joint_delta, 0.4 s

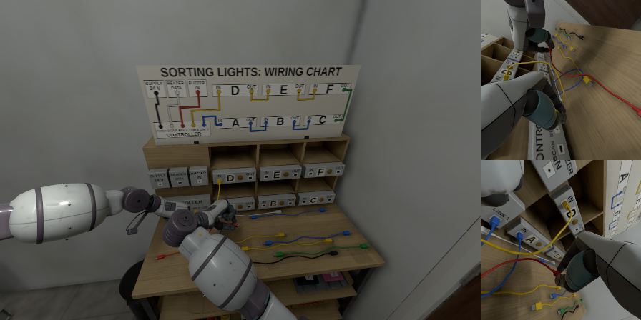R joints 44 -2 -51 97 -48 -113 43, 661 30 129, 16 -55 -82, 85 -35 40, 0, tips 19 43 153, 24 69 155, 9 56 79. L joints 96 60 -106 100 99 -24 -64, 719 258 85, 46 5 -88, -12 99 -1, 0, tips 21 -49 152, 26 -64 154, 9 -56 79. Torso joints 540. Base. Head 0 29. Camera 157 -1 695, 88 0 -48, 0 -100 0

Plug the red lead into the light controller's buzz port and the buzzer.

R534494463471536475535500t502507499i501496499m500499501 L474467523440545495445500t501495499i501505498m500500500 B500500500
